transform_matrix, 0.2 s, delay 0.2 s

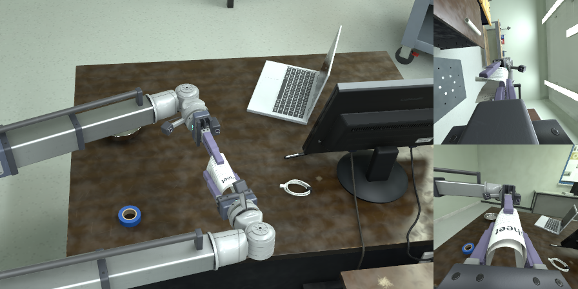R 771 166 284, -21 96 -17, 98 21 0, 44. L 771 168 323, 21 -98 0, 0 0 100, 2. Camera 591 -715 1260, 14 70 -70, 99 -15 5
right matrix: -0.035 0.977 -0.209 0.771 0.163 0.212 0.964 0.166 0.986 0.000 -0.167 0.284; gripper: 0.044
left matrix: 0.978 -0.002 0.209 0.771 0.209 -0.002 -0.978 0.168 0.002 1.000 -0.002 0.323; gripper: 0.002

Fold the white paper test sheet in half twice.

right matrix: -0.034 0.977 -0.209 0.771 0.164 0.212 0.963 0.166 0.986 -0.001 -0.168 0.283; gripper: 0.030
left gripper: 0.000
